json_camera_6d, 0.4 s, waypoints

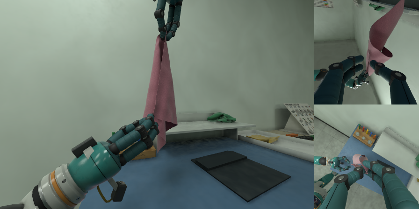R 25 -217 325, -14 94 32, 64 -16 75, 0, tips 0 -5 146, 12 -1 146, -12 2 147. L -25 43 245, 66 -47 58, -63 8 77, 14, tips 0 16 146, 12 -15 147, -12 -15 147. Base. Head 0 0. Camera 1105, 0 -100 0
{"right": {"position": [0.025, -0.217, 0.325], "rotation": [-0.758, -0.310, 0.573, 0.637, -0.163, 0.754], "gripper": 0.000, "thumb": [0.000, -0.005, 0.146], "index": [0.012, -0.001, 0.146], "middle": [-0.012, 0.002, 0.147]}, "left": {"position": [-0.025, 0.043, 0.245], "rotation": [0.410, 0.878, 0.246, -0.629, 0.077, 0.774], "gripper": 0.014, "thumb": [0.000, 0.016, 0.146], "index": [0.012, -0.015, 0.147], "middle": [-0.012, -0.015, 0.147]}, "base": [0.000, 0.000, 0.000], "head": [0.000, 0.001]}

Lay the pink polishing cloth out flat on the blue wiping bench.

{"right": {"position": [0.025, -0.217, 0.325], "rotation": [-0.759, -0.310, 0.573, 0.636, -0.163, 0.755], "gripper": 0.000, "thumb": [0.000, 0.011, 0.137], "index": [0.012, -0.011, 0.141], "middle": [-0.012, -0.012, 0.140]}, "left": {"position": [0.001, 0.022, 0.271], "rotation": [0.411, 0.879, 0.244, -0.628, 0.078, 0.774], "gripper": 0.014, "thumb": [0.000, 0.016, 0.146], "index": [0.012, -0.015, 0.147], "middle": [-0.012, -0.015, 0.147]}, "base": [0.000, 0.000, 0.000], "head": [0.000, 0.001]}
